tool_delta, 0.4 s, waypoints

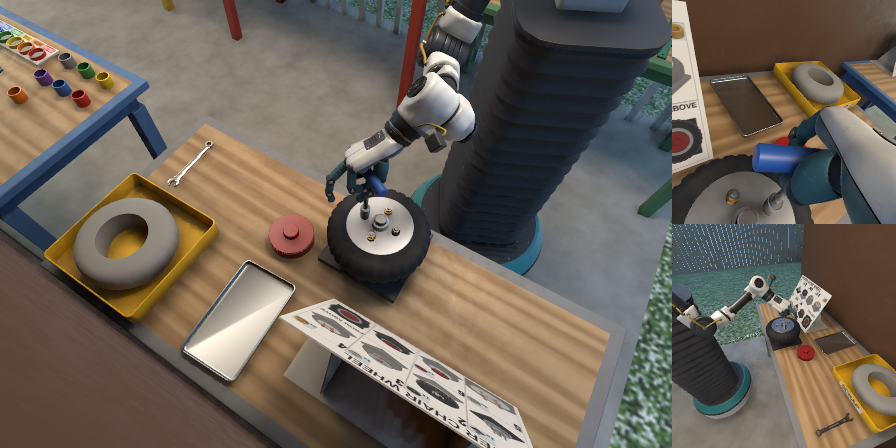R 44 678 462, -6 94 -32, -99 -11 -12, 4, tips 19 53 115, 20 37 78, 4 106 126, -9 37 58, -24 36 55. Base. Camera 887, -1 86 51, 100 1 0

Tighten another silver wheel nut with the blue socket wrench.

R498501499497498509496t501520487i498496499m500500500r500503499l503500498 B500500500
